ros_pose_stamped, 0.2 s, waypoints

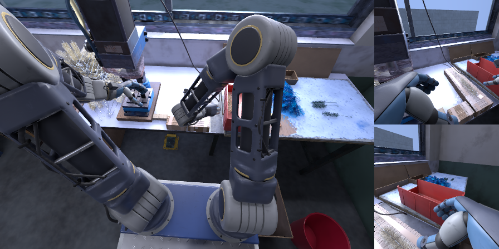R 635 -60 923, 71 2 -71, 6 -100 4, 56, tips 13 5 104, 17 74 105, 3 73 105, -11 74 102. L 580 218 1026, 0 -71 -71, -100 0 0, 67, tips 12 0 104, 18 -79 106, 3 -79 105, -10 -79 102. Camera 134 5 1485, 57 4 -82, 7 -100 0
right_pose: {position: {x: 0.6351, y: -0.0602, z: 0.9235}, orientation: {x: 0.923, y: 0.036, z: 0.384, w: 0.004}}
right_gripper: {position: 0.0559}
right_thumb: {thumb_x: 0.0128, thumb_y: 0.0051, thumb_z: 0.1045}
right_index: {index_x: 0.0173, index_y: 0.0738, index_z: 0.1052}
right_middle: {middle_x: 0.0033, middle_y: 0.0734, middle_z: 0.1050}
right_ring: {ring_x: -0.0106, ring_y: 0.0743, ring_z: 0.1017}
left_pose: {position: {x: 0.5801, y: 0.2177, z: 1.0263}, orientation: {x: 0.653, y: -0.653, z: 0.271, w: 0.272}}
left_gripper: {position: 0.0666}
left_thumb: {thumb_x: 0.0125, thumb_y: 0.0003, thumb_z: 0.1044}
left_index: {index_x: 0.0175, index_y: -0.0790, index_z: 0.1055}
left_middle: {middle_x: 0.0030, middle_y: -0.0789, middle_z: 0.1052}
left_ring: {ring_x: -0.0105, ring_y: -0.0787, ring_z: 0.1018}

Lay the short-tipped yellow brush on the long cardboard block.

right_pose: {position: {x: 0.6253, y: -0.0646, z: 0.9330}, orientation: {x: 0.923, y: 0.036, z: 0.382, w: -0.013}}
right_thumb: {thumb_x: 0.0128, thumb_y: 0.0049, thumb_z: 0.1045}
right_index: {index_x: 0.0173, index_y: 0.0739, index_z: 0.1050}
right_middle: {middle_x: 0.0033, middle_y: 0.0736, middle_z: 0.1051}
right_ring: {ring_x: -0.0106, ring_y: 0.0741, ring_z: 0.1017}
left_pose: {position: {x: 0.5802, y: 0.2175, z: 1.0264}, orientation: {x: 0.652, y: -0.653, z: 0.271, w: 0.273}}
left_gripper: {position: 0.0671}
left_thumb: {thumb_x: 0.0126, thumb_y: 0.0011, thumb_z: 0.1045}
left_index: {index_x: 0.0175, index_y: -0.0789, index_z: 0.1055}
left_middle: {middle_x: 0.0030, middle_y: -0.0791, middle_z: 0.1052}
left_ring: {ring_x: -0.0105, ring_y: -0.0783, ring_z: 0.1018}
